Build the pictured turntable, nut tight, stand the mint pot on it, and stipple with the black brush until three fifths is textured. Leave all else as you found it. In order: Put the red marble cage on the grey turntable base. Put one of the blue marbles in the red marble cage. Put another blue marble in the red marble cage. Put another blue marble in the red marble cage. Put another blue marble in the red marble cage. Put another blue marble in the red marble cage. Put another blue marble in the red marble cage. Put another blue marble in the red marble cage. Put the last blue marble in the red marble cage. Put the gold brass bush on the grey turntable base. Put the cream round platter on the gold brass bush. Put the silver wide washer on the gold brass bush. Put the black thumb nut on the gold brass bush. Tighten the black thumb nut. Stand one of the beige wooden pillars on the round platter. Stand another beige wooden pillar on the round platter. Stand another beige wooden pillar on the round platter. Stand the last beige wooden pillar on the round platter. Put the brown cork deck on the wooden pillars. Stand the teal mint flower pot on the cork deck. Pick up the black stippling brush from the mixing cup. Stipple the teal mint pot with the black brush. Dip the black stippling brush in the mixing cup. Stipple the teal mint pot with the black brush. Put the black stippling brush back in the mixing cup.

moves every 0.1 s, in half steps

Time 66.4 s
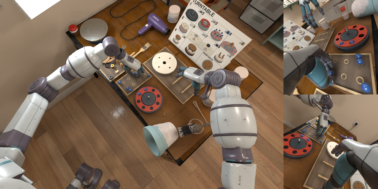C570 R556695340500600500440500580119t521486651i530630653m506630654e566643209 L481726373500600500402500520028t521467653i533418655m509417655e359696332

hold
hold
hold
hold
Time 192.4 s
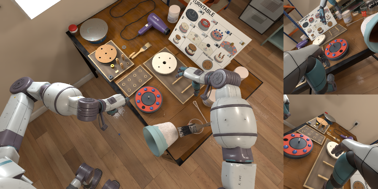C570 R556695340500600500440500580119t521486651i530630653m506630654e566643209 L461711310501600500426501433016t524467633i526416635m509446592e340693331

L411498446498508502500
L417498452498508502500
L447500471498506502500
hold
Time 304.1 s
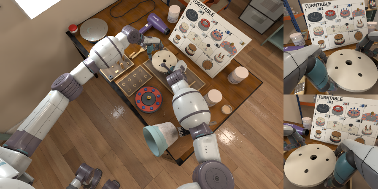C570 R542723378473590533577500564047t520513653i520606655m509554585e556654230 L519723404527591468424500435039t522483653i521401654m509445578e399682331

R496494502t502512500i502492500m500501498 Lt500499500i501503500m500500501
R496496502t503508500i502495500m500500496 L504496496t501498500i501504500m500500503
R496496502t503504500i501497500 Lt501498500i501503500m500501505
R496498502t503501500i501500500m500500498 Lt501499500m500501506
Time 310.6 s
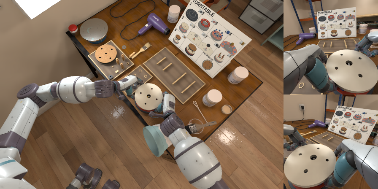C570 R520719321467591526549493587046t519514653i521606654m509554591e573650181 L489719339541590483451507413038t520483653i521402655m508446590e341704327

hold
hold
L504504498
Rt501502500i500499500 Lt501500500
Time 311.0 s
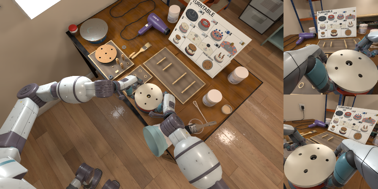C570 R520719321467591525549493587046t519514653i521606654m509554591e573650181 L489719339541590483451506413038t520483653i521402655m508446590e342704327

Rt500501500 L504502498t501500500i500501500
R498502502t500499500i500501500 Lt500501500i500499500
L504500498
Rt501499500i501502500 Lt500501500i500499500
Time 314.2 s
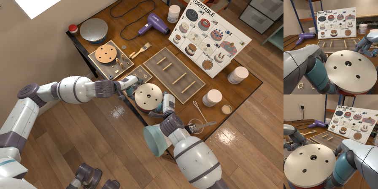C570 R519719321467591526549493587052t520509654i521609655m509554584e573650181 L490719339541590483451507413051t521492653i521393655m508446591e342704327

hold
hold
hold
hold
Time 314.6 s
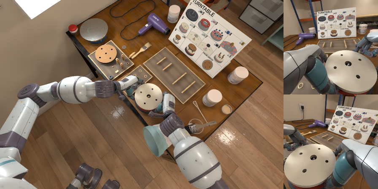C570 R519719321467591526549493587052t520509654i521609655m509554584e573650181 L490719339541590483451507413051t521492653i521393655m508446591e342704327

hold
hold
hold
hold
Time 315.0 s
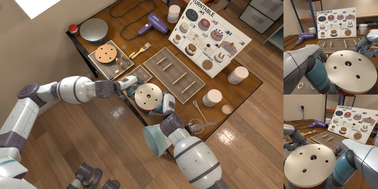C570 R519719321467591526549493587052t520509654i521609655m509554584e573650181 L490719339541590483451507413051t521492653i521393655m508446591e342704327

hold
hold
Rt500503500m500501499
hold
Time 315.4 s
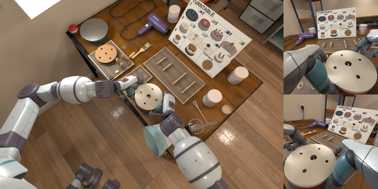C570 R519719321467591526549493587052t520509654i521609655m509554584e573650181 L490719339541590483451507413051t521492653i521393655m508446591e342704327

hold
hold
hold
hold
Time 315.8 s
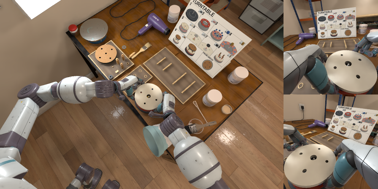C570 R519719321467591526549493587052t520510653i521609655m509555583e573650181 L490719339541590483451507413051t521492653i521393655m508446591e342704327

hold
hold
hold
hold
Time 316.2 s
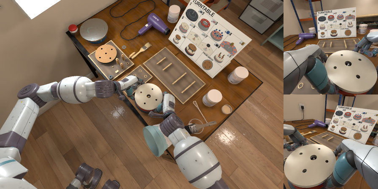C570 R519719321467591526549493587052t519510653i521609655m509555583e573650181 L490719339541590483451507413051t521492653i521393655m508446591e342704327

hold
hold
hold
hold
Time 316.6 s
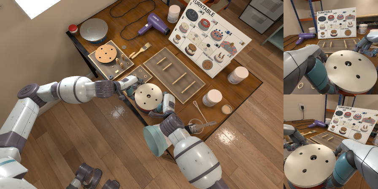C570 R519719321467591526549493587052t519510653i521609655m509555583e573650181 L490719339541590483451507413051t521492653i521393655m508446591e342704327

hold
Rt500502500i500499500
Rt500501500i500499500 L502500498t501500500
Rt500499500i500501500 Lt500501500i500499500
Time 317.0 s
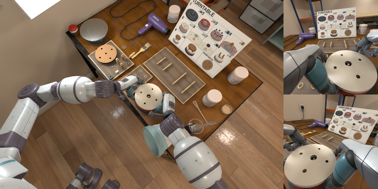C570 R519719322467591526549493587052t519510653i521609655m509555583e573650181 L490719339541590483451507413051t521492653i521393655m508446591e342704327

hold
R498498500 Lt500502500i500498500
Li500498500
Lt500503500i500498500
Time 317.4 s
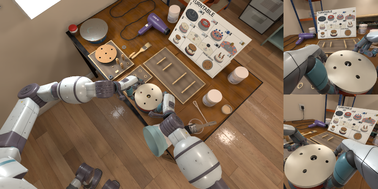C570 R519719322467591526549493587054t519509653i521610655m509555583e573650181 L490719339541590483451507413054t520493653i520392655m508446591e342704327

R500500500 L500500500t501502500i500498500
Rt501499500i501501500 Lt501503500i500497500
R502500498 L502502500i501497500
Rt502497500i501502500 Lt501503500i501497500
L502500498
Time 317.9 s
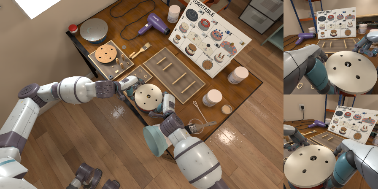C570 R520719321468591526549493587056t519508653i522612655m509555583e573650181 L490720339541590483450507413060t520497653i521387655m508446591e342704327

Ri500502500
Lt502501500
Rt500498500i500502500 Lt502503500i500498500m500500501
Ri500501501 Li501497500
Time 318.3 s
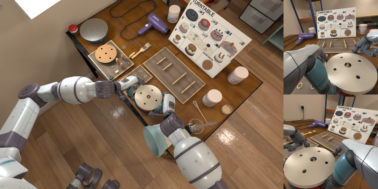C570 R520719321468591526549493587059t520506653i521614655m509555583e573650181 L490720338541590483450507413063t521499653i521386655m508446591e342704327

Lt502501501i501497500m500500502
Li500499500
Rt502496500i500504499m500499510 Lt500498501i500502500
Rt502499500i500505499 Lt500494500i500503500m500500499
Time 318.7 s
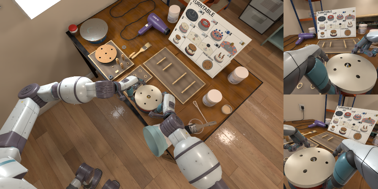C570 R520719321468591526549493587061t520504653i521615656m509555583e573650181 L490719338541590483450507413066t522502653i521383655m508446593e342704327

Rt501504500i500501500m500500507 Lt499493500i500504500m500500496
Rt501506500i500497500m500500497
Rm500499496 Lt500496500i500505500m500500496
Rt501504500m500500496 L500500502i501504500m500500496
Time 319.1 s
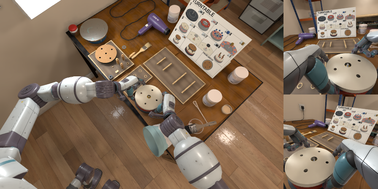C570 R520719321468591526549493587059t521506653i521616655m509554589e573650181 L490720338541590483451507413059t521495653i521386655m508446589e342704327

R500500502t501504500i501498500m500500496 Li501502500
Rt501503500 Lt501499500
R500498502m500500499 Lm500500501
R502498502t501500500i500499500m500500501 L502500500i500500501m500500502
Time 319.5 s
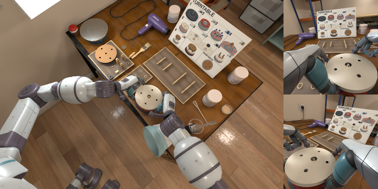C570 R520719321468591526549493587057t521508653i522616655m509554585e573650181 L490720339541590483451506413057t521494653i521387654m508446586e342704327

Ri499500500m500500502 Lt500501500m500500503
R500500502i500501500
Rt500501500i501500500m500501500 Lt500501500i501500500m500500502
Rt500501500i501500500m500500499 Lt500503500i500499499m500500503
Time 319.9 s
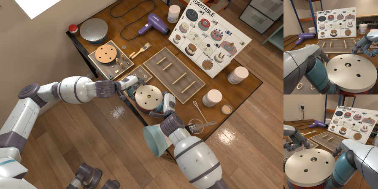C570 R520719322468591526549493587058t520508653i521616655m509554587e573650181 L490720339541590483451507413059t521495653i521386655m508446589e343704327

Rt500499500 Lt500505500i500498499m500500504
Ri500501500
Rt501498500i500502500 Lt501504500
Rt501497500i500503500
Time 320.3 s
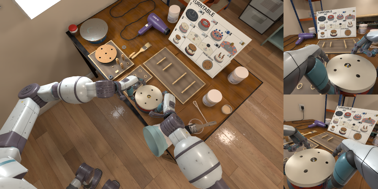C570 R520719322468591526549493587059t520507653i522617655m509554586e573650181 L490720339541590483451507413064t521500653i521384654m508446593e343704327

Ri500502500
Rt501498500i500499500 Lt501500500i501500501
hold
Rt501499500 Lt501500500i501500501
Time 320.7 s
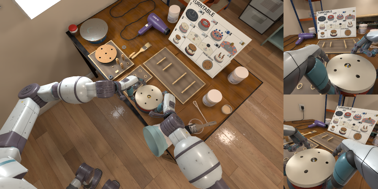C570 R520719322468591526549493587062t520504653i522618655m509554586e573650181 L490720339541590483451507413066t521501653i521383655m508446593e343704327

Rt501498500
hold
hold
hold
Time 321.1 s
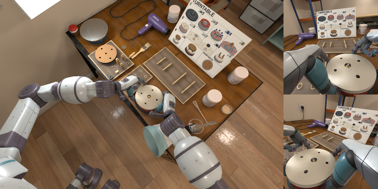C570 R520719322468591526549493587063t521502653i521618655m509554586e573650181 L490720339541590484451507413066t521502653i522383655m508446593e343704327

hold
hold
Rt500501501i500500501
hold
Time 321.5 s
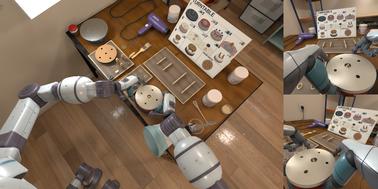C570 R520719322468591526549493587064t521502653i521618655m509554586e573650181 L490720339541590484451507413066t521502653i522383655m508446593e343704327

Li499500499
Rt501500500i500501500 Lt501501500i499499499
hold
Lt501502500i500499500
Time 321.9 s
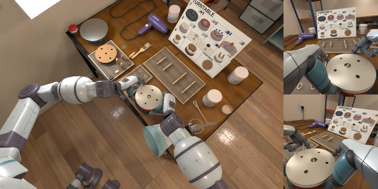C570 R520719322468591526549493587064t520502653i521619655m509554586e573650181 L490720339541590484451507413067t521502653i521382654m508446593e343704327

Ri500500499
Ri500499500
Ri500498500
Lt501499501
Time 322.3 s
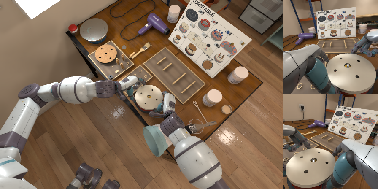C570 R520719322468591526549493587064t521502653i521619655m509554586e573650181 L490720339541590483450507413069t522504653i521381654m508446593e343704327

hold
hold
Lt501498500
hold
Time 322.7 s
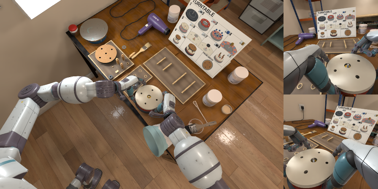C570 R520719322468591526549493587064t521502653i521618655m509554586e573650181 L490720339541590483450507413069t521504654i521381654m508446593e342704327

Rt501501499 Lt501498500
hold
R500500498t501497500i501501500m500500502 L498498500t500499500i500499500
R502500498t501493500i501501499m500500504 L496498502
